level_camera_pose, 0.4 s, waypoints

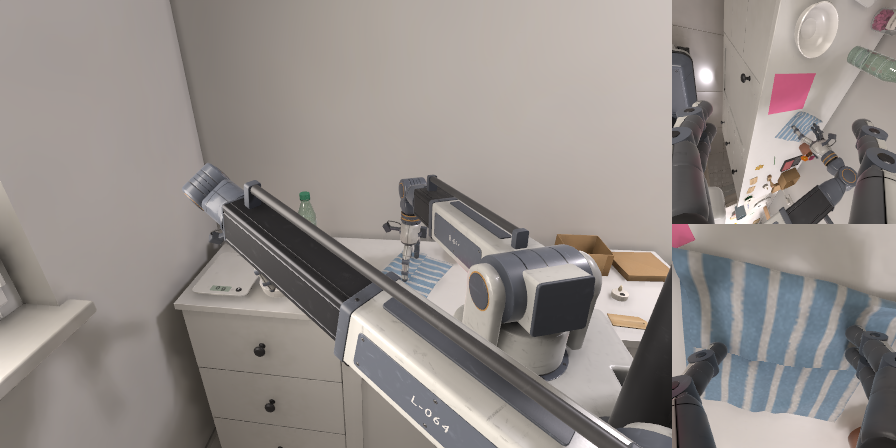R 189 660 998, -1 100 -2, 34 2 94, 113, tips 0 -64 145, 12 65 146, -12 67 146. L -154 439 728, 29 83 47, -8 -47 88, 126, tips 0 75 145, 12 -74 147, -12 -74 147. Camera 1478, -2 46 89, 100 5 0
R547665499499600498534502594113t500500500i500500500m500500500 L462610432529583547492453588126t500500500i500500500m500500500

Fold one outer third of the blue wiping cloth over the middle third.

R547665498499600498534502594124t500492500i500506500m500506500 L461610432
